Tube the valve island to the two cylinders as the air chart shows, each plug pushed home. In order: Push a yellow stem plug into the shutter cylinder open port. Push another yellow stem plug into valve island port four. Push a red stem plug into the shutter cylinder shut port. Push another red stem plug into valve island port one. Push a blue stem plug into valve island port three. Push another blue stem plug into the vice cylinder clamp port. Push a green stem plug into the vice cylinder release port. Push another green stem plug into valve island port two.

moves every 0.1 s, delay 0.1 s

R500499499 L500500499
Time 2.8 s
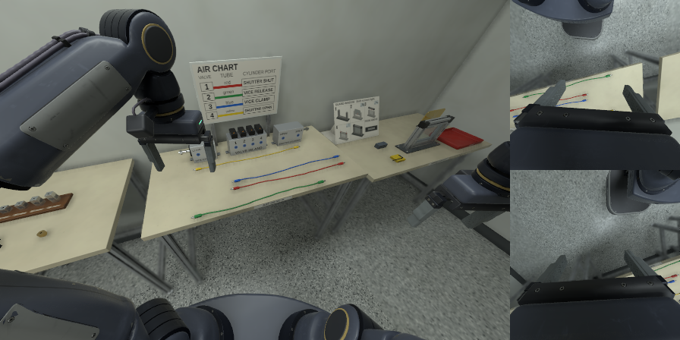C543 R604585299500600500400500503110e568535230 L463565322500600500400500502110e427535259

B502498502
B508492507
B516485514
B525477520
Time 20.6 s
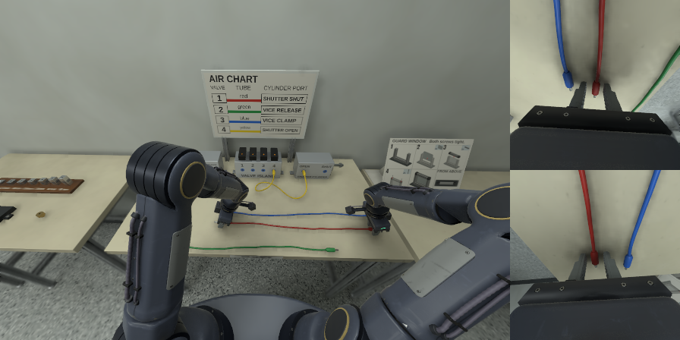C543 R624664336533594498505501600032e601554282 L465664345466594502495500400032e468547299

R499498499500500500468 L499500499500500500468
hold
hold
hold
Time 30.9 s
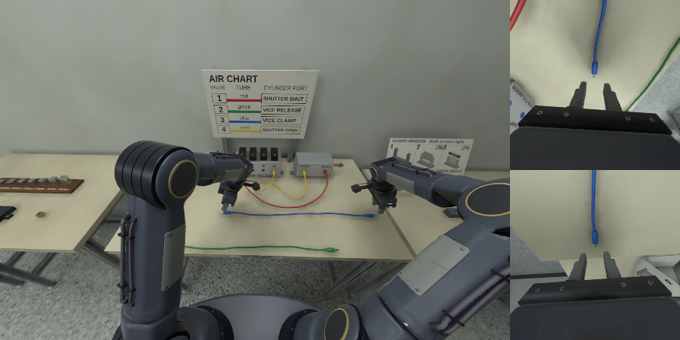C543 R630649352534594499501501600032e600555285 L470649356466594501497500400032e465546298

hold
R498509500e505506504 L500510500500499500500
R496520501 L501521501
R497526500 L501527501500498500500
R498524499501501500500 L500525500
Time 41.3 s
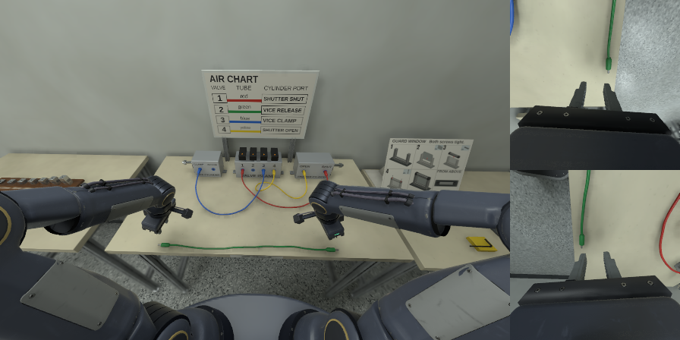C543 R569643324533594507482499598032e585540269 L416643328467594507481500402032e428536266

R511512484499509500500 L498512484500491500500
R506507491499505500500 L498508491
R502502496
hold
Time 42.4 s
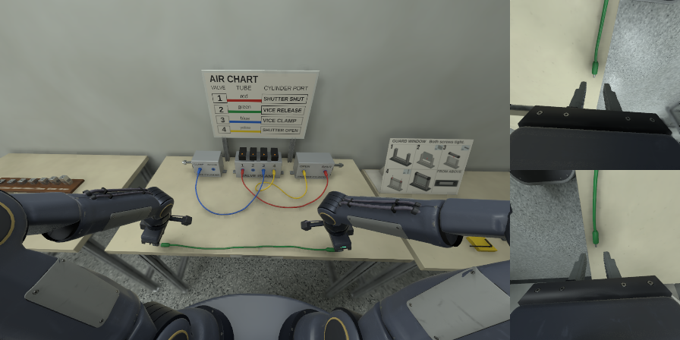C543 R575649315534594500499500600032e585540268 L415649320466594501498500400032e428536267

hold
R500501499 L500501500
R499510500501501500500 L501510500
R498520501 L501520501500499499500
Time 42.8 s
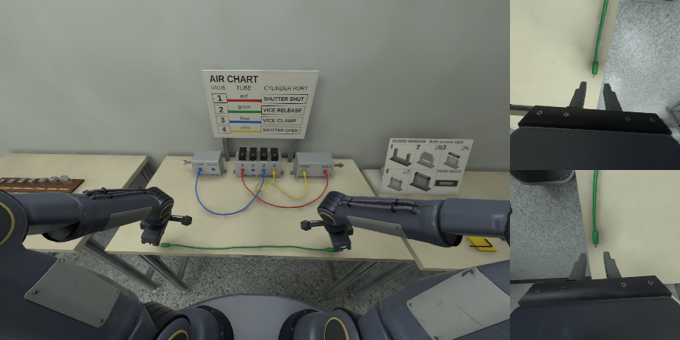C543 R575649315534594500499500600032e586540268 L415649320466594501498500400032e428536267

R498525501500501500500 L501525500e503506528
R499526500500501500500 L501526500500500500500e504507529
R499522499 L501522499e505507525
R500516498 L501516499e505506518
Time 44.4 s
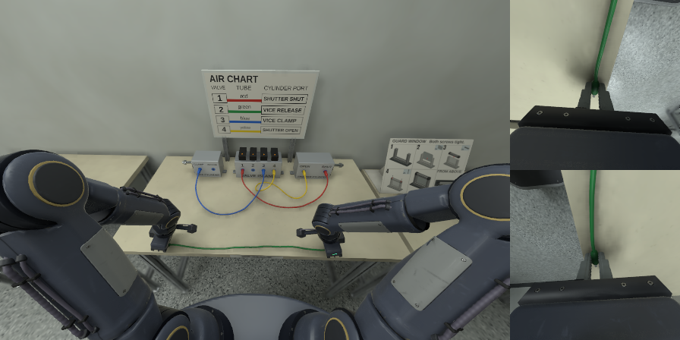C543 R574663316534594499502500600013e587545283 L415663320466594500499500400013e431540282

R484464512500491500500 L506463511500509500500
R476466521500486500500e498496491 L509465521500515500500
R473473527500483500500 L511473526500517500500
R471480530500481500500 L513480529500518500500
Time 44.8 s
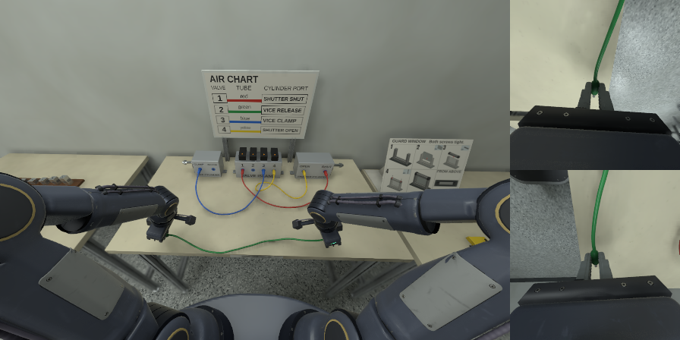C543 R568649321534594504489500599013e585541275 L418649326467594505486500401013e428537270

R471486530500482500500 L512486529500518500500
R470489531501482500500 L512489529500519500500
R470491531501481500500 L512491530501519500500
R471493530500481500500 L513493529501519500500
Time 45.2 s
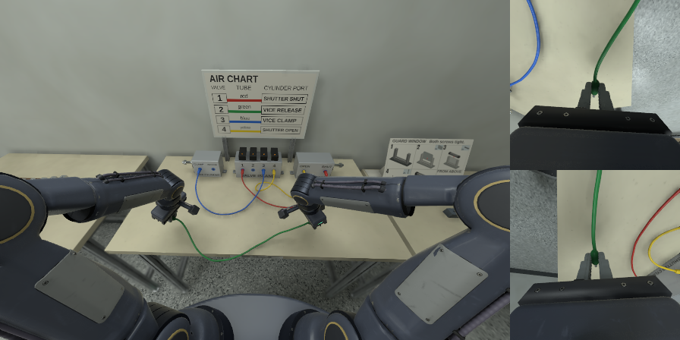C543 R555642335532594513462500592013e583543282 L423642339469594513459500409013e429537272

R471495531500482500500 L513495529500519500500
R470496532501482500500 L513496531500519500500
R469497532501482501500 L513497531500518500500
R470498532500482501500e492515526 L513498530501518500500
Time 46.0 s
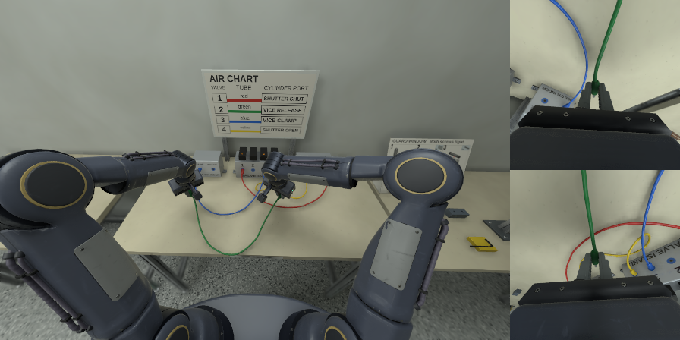C543 R528640364520594528418500558013e574554304 L435640366482594528416500446013e431541286

R470504533501482501500 L513503531500518499500
R469505533500482501500 L514504532501519499500
R470506533500482500500 L514506532501519500500
R471507533501482500500 L514507532501518500500
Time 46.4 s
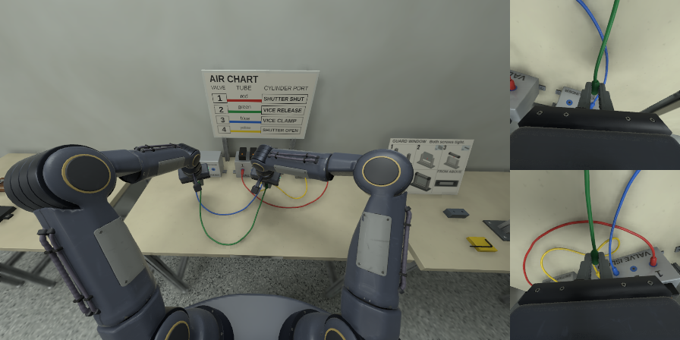C543 R515642379511594532406500533013e567563314 L440642381491594532404500472013e430547296

R472510533501483501500 L513509531500517500500
R474512531501484501500 L512512529500516500500
R482515524501489500500 L509515524501511500500
R489514516501495500500e488522512 L506514516501505500500
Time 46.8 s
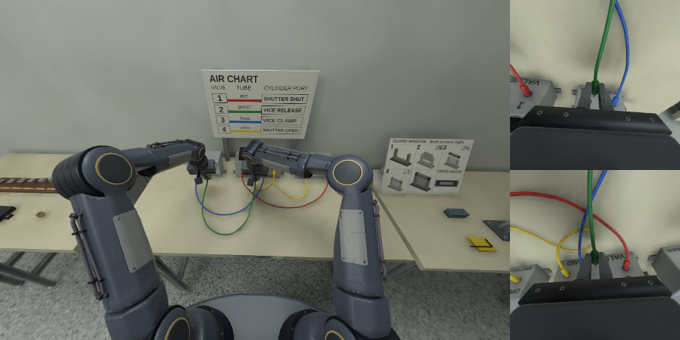C543 R503646393502594534400500507013e559574323 L446647395499594533400500498013e429556307

R495508508 L503508507
hold
hold
hold
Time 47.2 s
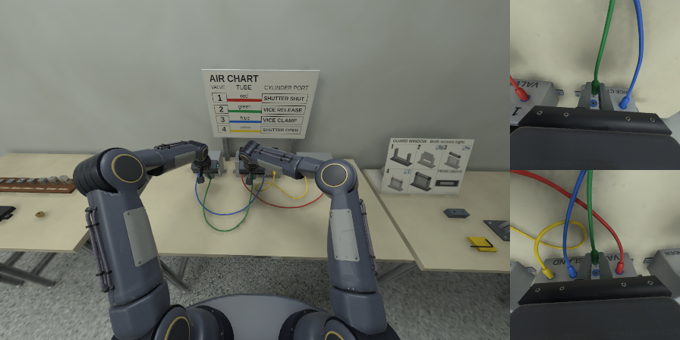C543 R499650398501594535400500503013e556579326 L447651399501594533400500502013e430560311

hold
hold
R502500507499500500500 L501499507
R502500514 L501498515501501500500
R502500515 L501499515
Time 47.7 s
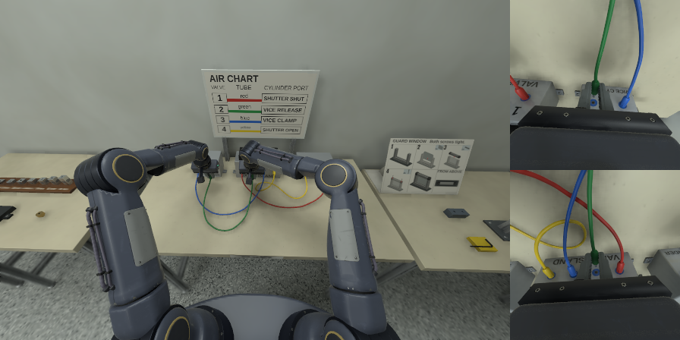C543 R500650400501594534400500503013e555580327 L447650401501594534400500502013e430561312

R502499512 L500499512
R501498511 L501499510
R500499511 L501499511
R501500512 L501499513
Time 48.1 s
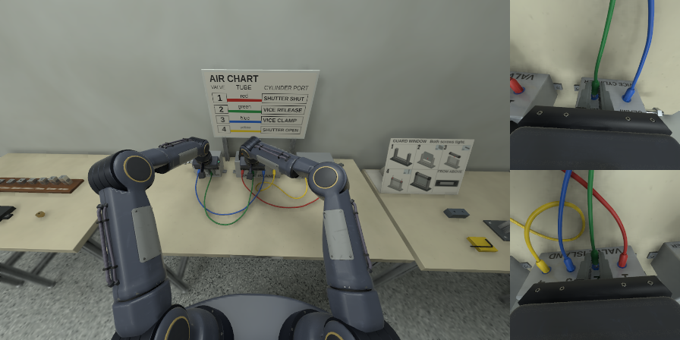C543 R500650405501594533400500503013e552584328 L447651407501594534400500503013e431565316

R501500512501499500500 L501499513
R501500510 L501499511
L501499507
R500500501 L501499501
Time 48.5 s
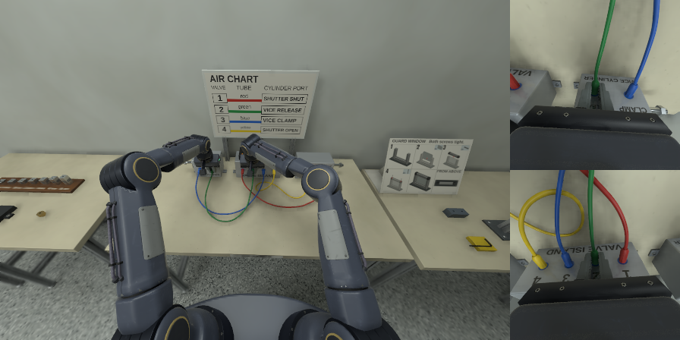C543 R500650409501595533400500502013e549587330 L447651411501595532400500503013e432568320

R500500496 L501499497
R500500495 L501499496
hold
hold
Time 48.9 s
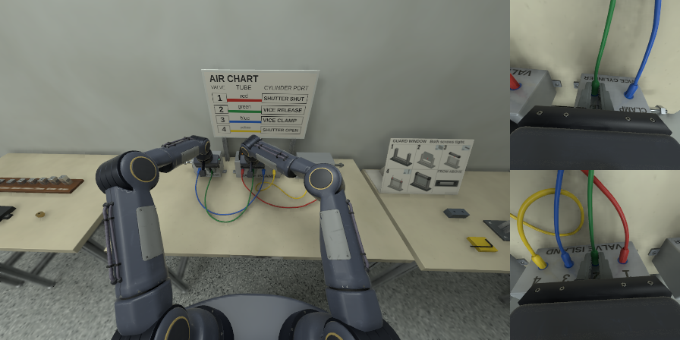C543 R500650408501594535400500502013e550585328 L447651409501594534400500503013e432566317

R500500496499500500519 L501498497500500500519
hold
hold
hold
hold
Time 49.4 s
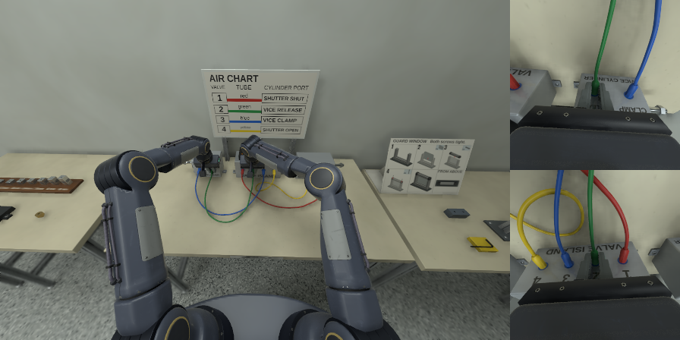C543 R500651407501594534400500502020e550585328 L447651409501594535400500503013e432566317

hold
hold
hold
R502498499 L501498499
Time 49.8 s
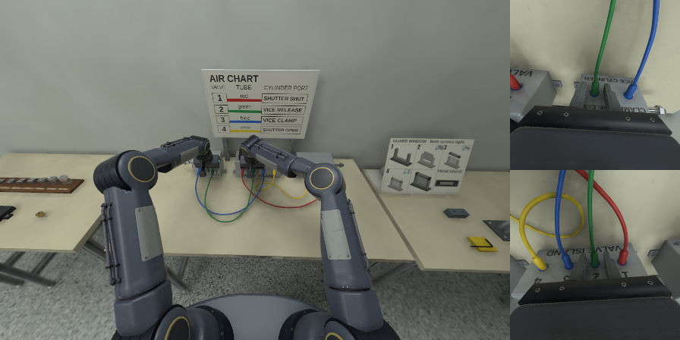C543 R500650407501594534400500502032e550585328 L448650409501594534400500503032e431565317

R504487492 L502488492
R508475484 L504476485
R517468479 L508469480
R527468478e531476486 L513467478
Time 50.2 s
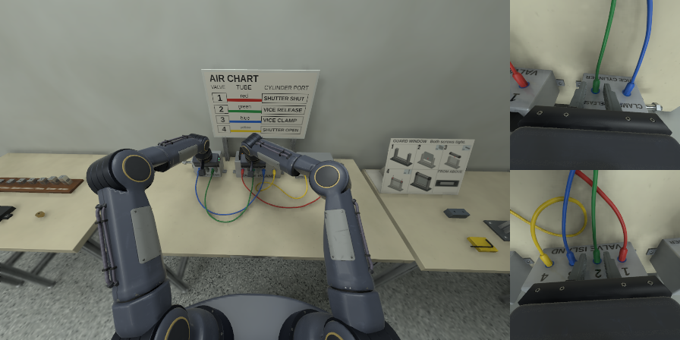C543 R502645404501594534400500502032e554580326 L448645406501594534400500503032e431562313

R533470479e534478484 L516469479
R536471480e533478482 L517471480
R537473481e531480480 L518473482
R539474482e530481478 L519474482
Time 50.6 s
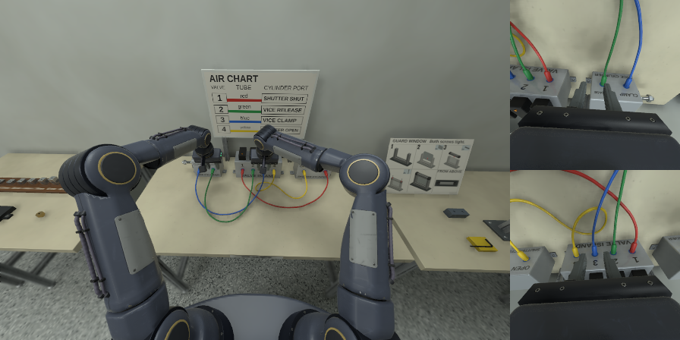C543 R514632395501594534400500502032e568569319 L454632397501594535400500503032e432553305

R540475482e529483476 L520475482
R539475482e526484475 L519475482
R536477482e523486476 L517476483
R531479484 L515478485
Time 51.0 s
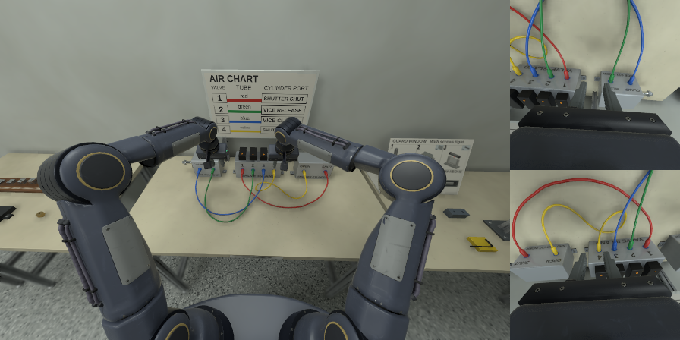C543 R531621388501594534400500502032e581560307 L463621390501594535400500503032e434547298

R524483488 L512483488
R518486490 L509486490
R510492494 L504492494
hold
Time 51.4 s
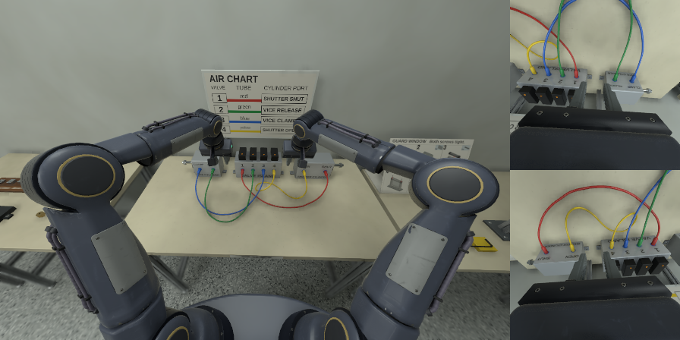C543 R542614382500594534400500502032e587556299 L468613385501594535400500503032e436544294

R500499499500501499500
hold
R500499499500500500500
hold
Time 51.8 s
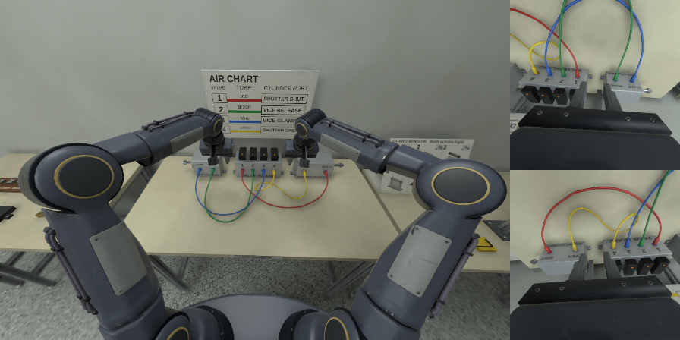C543 R543613382501594534400500503032e587555298 L468613384501594534400500503032e436544294

hold
hold
hold
hold
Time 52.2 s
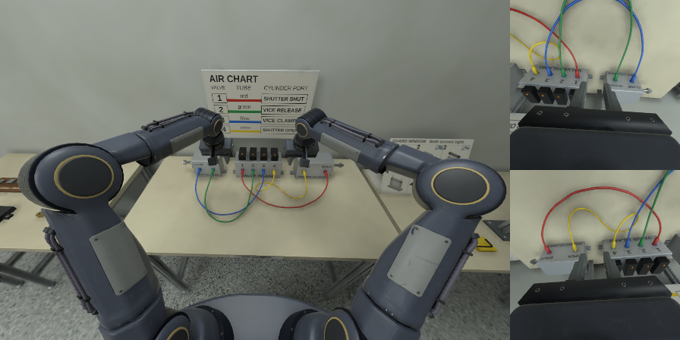C543 R543613382501594534400500503032e588555298 L468613384501594534400500503032e436544294

hold
hold
hold
hold
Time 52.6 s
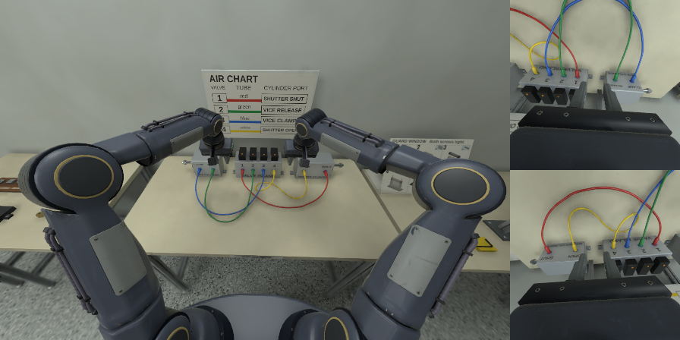C543 R543613382501594534400500503032e588555298 L468613384501594534400500503032e436544294

hold
hold
hold
hold
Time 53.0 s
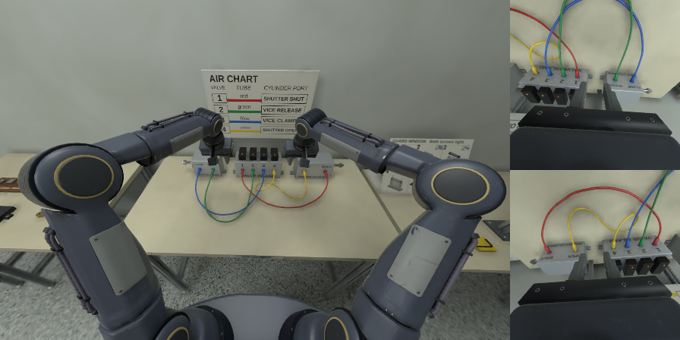C543 R543613382501594534400500503032e588555298 L468613384501594534400500503032e436544294

done
